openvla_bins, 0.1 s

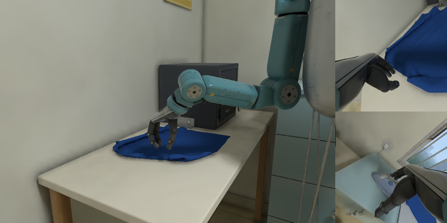R 676 -340 893, 1 97 22, 51 -20 84, 96, tips 15 -12 123, 21 106 124, 4 106 125. L -12 104 760, 1 97 23, 84 11 -53, 23, tips 15 -28 124, 21 -66 125, 4 -67 125. Camera 1091, -1 -97 -23

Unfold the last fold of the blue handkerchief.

128 128 128 128 128 128 255 128 128 128 128 128 128 128 128 128 130 129 129 129 135 130 64 128 128 128 128 128 128 128 128 128
